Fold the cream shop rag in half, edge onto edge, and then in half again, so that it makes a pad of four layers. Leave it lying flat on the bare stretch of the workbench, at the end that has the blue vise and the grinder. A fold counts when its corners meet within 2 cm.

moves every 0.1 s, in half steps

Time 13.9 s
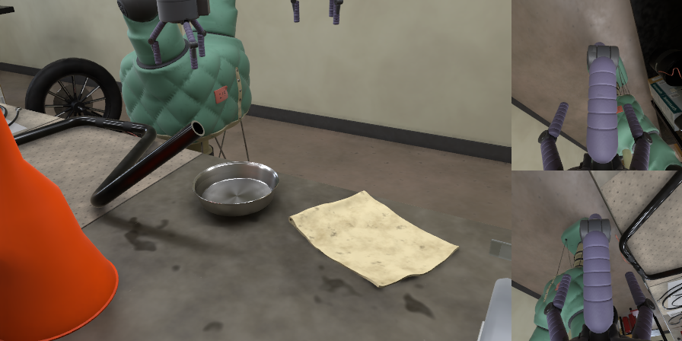C528 R460562492500600500446500416102e408453545 L537550528500600500446500416102e509469609

R499496502500500500495 L499496504
R517496480503506497500 L502496506
R542496446508518493490 L505496509
R566496414514526490500 L508498512
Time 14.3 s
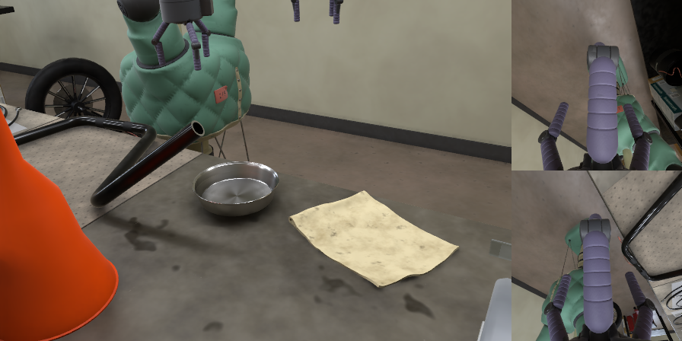C528 R464562487502600503442504419100e410454542 L537550529500600500446500416102e509469610

R578496396515532487485 L509498516
R582496390514534485500 L510498518
R580496391514534483496 L508496519
R580494391513534481500 L508496519
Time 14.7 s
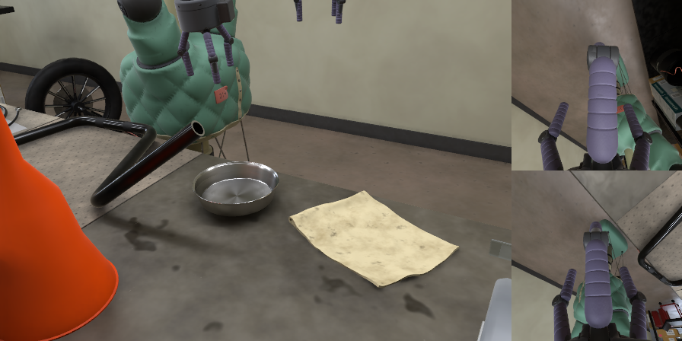C528 R478561469511599511428516432083e421462527 L539550531500600500446500416102e510468612

R580496391513534481495 L508496519
R582498388511534480500 L510496518
R582504390511536480495 L510496518
R583510392510538478500 L510498518
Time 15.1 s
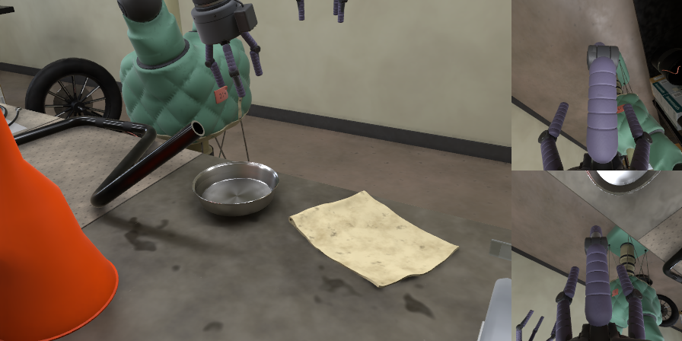C528 R493562451524596516419529449072e431474513 L540550534500600500446500416102e510467614

R584518396508538477495 L510498518
R584526402507540475500 L510498518
R582532409507540475495 L510496518
R580542418505540474500 L508496519
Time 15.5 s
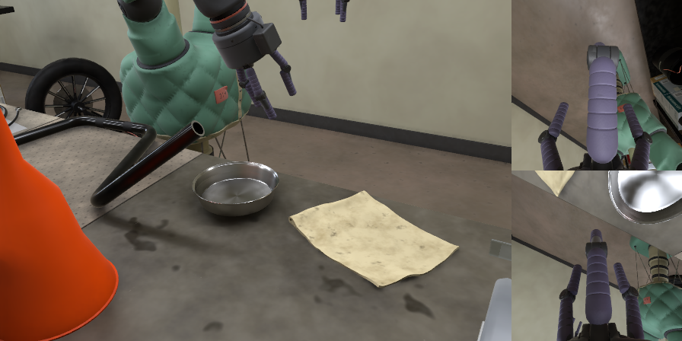C528 R507567435539591515414542471062e440491502 L542550536500600500446500416102e511467616

R578548425503540474495 L507496517
R578556433503540474500 L506496515
R577558437500540473495
R577562442500540473500
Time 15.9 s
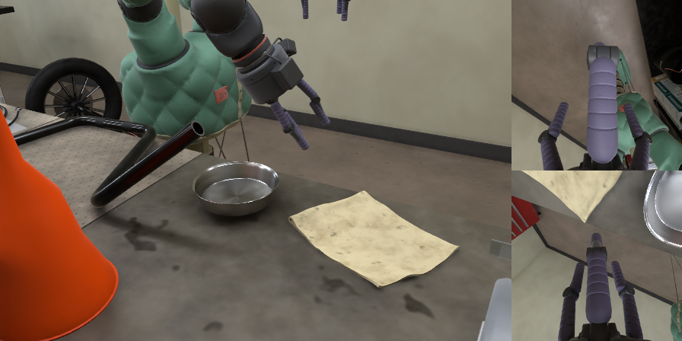C528 R521577423554584507417555491051e446506496 L543550538500600500446500416102e511466617

R575564442498540473495
R575564444496542474500
R575564444494542473500
R560550457496534478500
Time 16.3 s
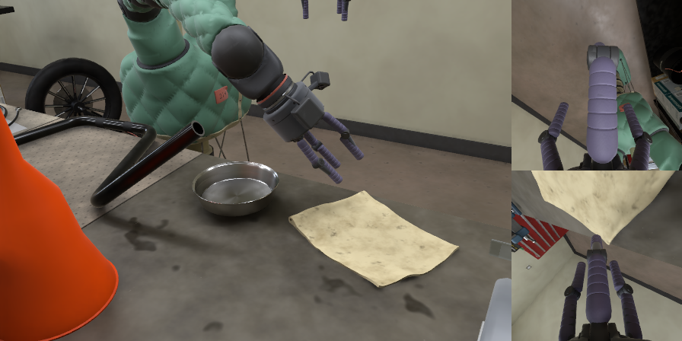C528 R534588414566575493426566509046e452520494 L543550538500600500446500416102e511466617

R534530475
R514508490496510493500
hold
R499496504
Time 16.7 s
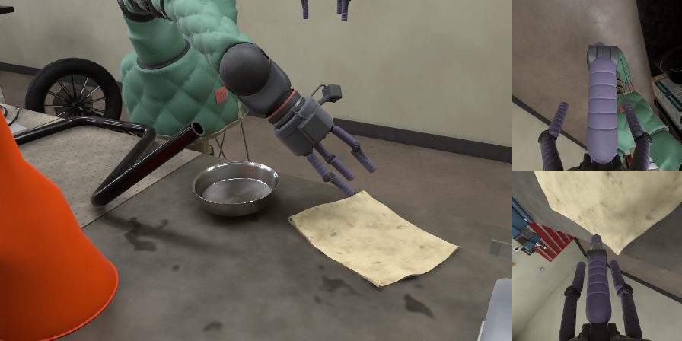C528 R537591411568572488429569513046e454525494 L543550538500600500446500416102e511466617

hold
R499496504500500500500
hold
L499496504
L498494507
